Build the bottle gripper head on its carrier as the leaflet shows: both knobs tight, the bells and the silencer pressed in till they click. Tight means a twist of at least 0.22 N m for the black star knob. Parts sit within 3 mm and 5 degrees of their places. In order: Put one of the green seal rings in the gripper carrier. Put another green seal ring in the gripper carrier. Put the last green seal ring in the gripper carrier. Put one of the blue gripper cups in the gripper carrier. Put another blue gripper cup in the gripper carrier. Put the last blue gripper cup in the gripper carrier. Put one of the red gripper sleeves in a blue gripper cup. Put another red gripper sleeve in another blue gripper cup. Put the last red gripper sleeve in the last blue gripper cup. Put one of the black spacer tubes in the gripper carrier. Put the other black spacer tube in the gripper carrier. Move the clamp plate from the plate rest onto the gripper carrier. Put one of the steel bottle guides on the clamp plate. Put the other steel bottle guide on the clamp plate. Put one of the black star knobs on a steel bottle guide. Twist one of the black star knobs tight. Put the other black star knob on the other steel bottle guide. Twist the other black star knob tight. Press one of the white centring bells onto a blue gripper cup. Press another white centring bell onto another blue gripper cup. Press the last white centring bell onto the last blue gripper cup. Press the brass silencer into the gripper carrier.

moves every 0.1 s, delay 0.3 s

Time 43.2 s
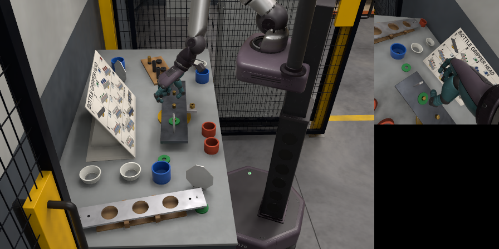C540 R484713534501600500409501458035t515513610i515581611m506544574r490540566l479539559e520587596

R494501461500503501500
R493503463
R493507466500502500500
R494512471500502500500
R496518478
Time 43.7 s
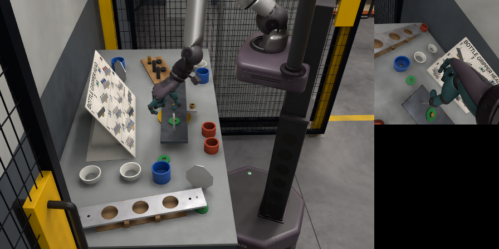C540 R480713516500600500407500462035t515513610i515581611m506544574r490540566l479539559e514589580

R499525485e479529489
R500532493
R501538498
R501542501
R501543501
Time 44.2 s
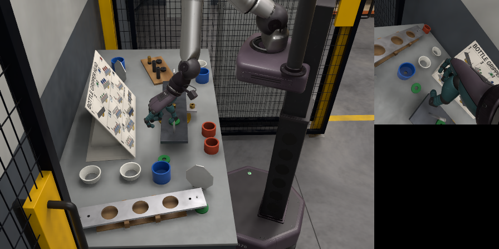C540 R478721505501600500407501464035t515513610i515581611m506544574r490540566l479539559e507596570

R501542501
R502542502e484543499
R503541502
R503541501
R502537501
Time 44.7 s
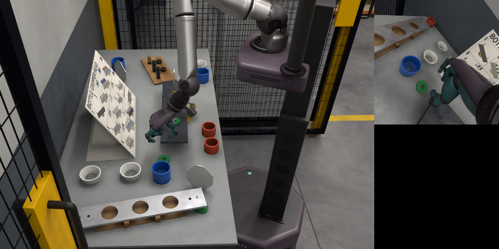C540 R478739505501600500407501464035t515513610i515581611m506544574r490540566l479539559e498613568

R501532501
R501522501
R501512501
hold
hold
